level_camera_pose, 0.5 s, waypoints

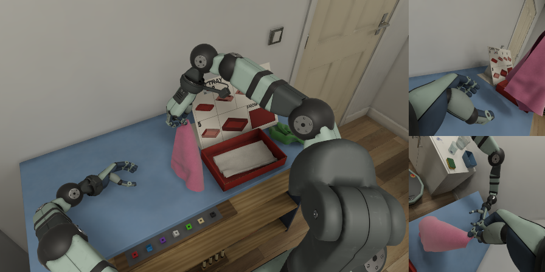R -59 530 587, 6 96 26, -79 20 -58, 0, tips 8 46 102, 17 37 104, 4 59 105, -11 46 102. L -237 738 549, 87 47 13, 13 4 -99, 52, tips 12 -7 104, 17 -72 105, 3 -71 105, -11 -72 102. Base. Camera 911, 0 71 71, 100 0 0
R485632397506596526421520442000t500500500i500500500m500500500r500500500 L441684387587547513513504401052t500500500i500500500m500500500r500500500 B500500500

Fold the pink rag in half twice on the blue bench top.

R486633392498595530443524421000t505502500i500498500 L442683387589545509508504400050i500501500r500501500
